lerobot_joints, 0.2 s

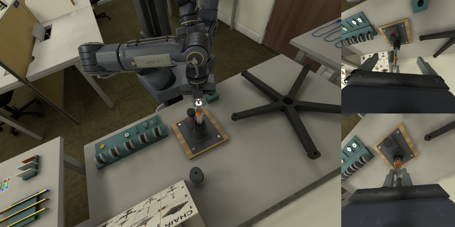R joints 36 37 74 93 -50 92 87, 446 -186 957, 0 0 -100, 67 74 0, 23. L joints -69 7 -3 116 -31 51 46, 282 -69 1014, 43 -29 -85, 55 83 0, 110. Torso joints 405. Base. Camera 737 -421 1426, -56 22 -80, 57 80 -18
{"right_j1.pos": 35.5, "right_j2.pos": 36.7, "right_j3.pos": 74.1, "right_j4.pos": 93.3, "right_j5.pos": -50.3, "right_j6.pos": 92.2, "right_j7.pos": 86.7, "right_grip.pos": 21, "left_j1.pos": -68.8, "left_j2.pos": 7.3, "left_j3.pos": -3.0, "left_j4.pos": 116.2, "left_j5.pos": -31.0, "left_j6.pos": 50.5, "left_j7.pos": 46.4, "left_grip.pos": 100, "t1.pos": 404.8, "forward.pos": 0.0, "left.pos": 0.0, "turn_left.pos": 0.0}

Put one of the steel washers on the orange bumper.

{"right_j1.pos": 35.6, "right_j2.pos": 36.7, "right_j3.pos": 74.1, "right_j4.pos": 93.2, "right_j5.pos": -50.3, "right_j6.pos": 92.2, "right_j7.pos": 86.6, "right_grip.pos": 34, "left_j1.pos": -68.8, "left_j2.pos": 7.3, "left_j3.pos": -3.0, "left_j4.pos": 116.2, "left_j5.pos": -31.0, "left_j6.pos": 50.5, "left_j7.pos": 46.4, "left_grip.pos": 100, "t1.pos": 404.9, "forward.pos": 0.1, "left.pos": 0.0, "turn_left.pos": 0.0}
